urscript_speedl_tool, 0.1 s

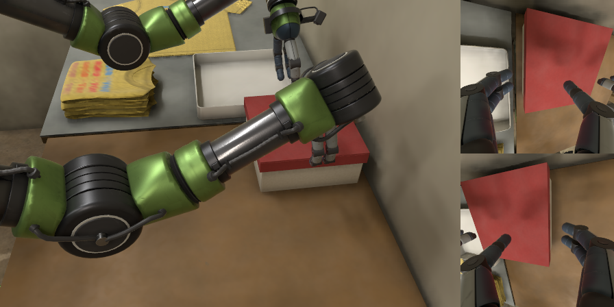R 148 502 588, 7 95 30, 14 28 -95, 82, tips 0 -52 146, 12 47 147, -12 47 148. L 124 502 776, 15 95 -28, 9 -30 -95, 82, tips 0 52 146, 12 -47 147, -12 -47 147. Base. Camera 636, 0 68 73, 100 1 0

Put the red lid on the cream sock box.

speedl(in_tool([-0.081, 0.050, -0.134, 0.05, 0.46, 0.03]), a=5) # right
rq_move(61) # right
set_thumb([0.000, -0.086, 0.001]) # right
set_index([0.000, 0.085, 0.002]) # right
set_middle([0.000, 0.086, 0.003]) # right
speedl(in_tool([-0.074, -0.038, -0.137, 0.08, 0.47, -0.01]), a=5) # left
rq_move(58) # left
set_thumb([0.000, 0.086, -0.009]) # left
set_index([0.000, -0.086, -0.007]) # left
set_middle([0.000, -0.084, -0.001]) # left
set_base([0.000, 0.000, 0.00])
